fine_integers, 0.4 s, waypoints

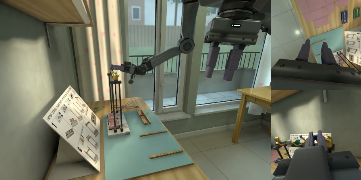R 482 -359 358, 95 23 20, 24 -97 0, 13. L 342 245 404, 16 0 -99, 81 -57 13, 34. Base. Camera 654 490 472, -33 -90 -30, -94 35 -2
48240,-35919,35804,-18648,-2277,-22859,1286,34231,24477,40394,27132,14186,2205,3378,0,0,0

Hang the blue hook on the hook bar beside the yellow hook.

48148,-35859,34775,-18593,-2355,-22856,650,34233,24474,40396,27144,14200,2158,3378,4,-24,-1
